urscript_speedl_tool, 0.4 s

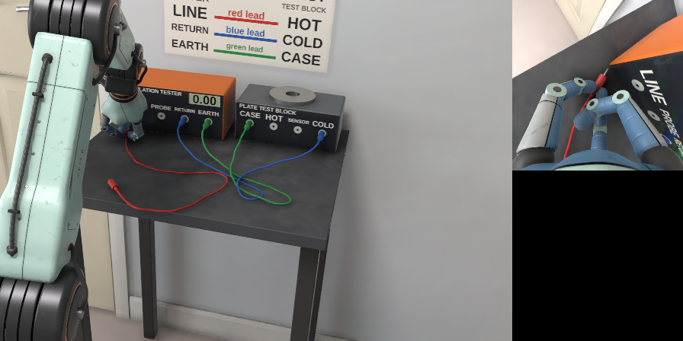R -267 552 1198, -10 85 51, 95 -7 31, 12, tips 0 -11 141, -18 -10 95, -3 9 146. Camera 1366, 3 47 88, 100 -6 0

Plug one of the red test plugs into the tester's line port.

speedl(in_tool([0.000, 0.000, 0.000, 0.00, 0.00, 0.00]), a=5)
rq_move(255)
set_thumb([0.000, -0.010, 0.005])
set_index([0.000, 0.000, 0.000])
set_middle([0.018, -0.006, -0.016])
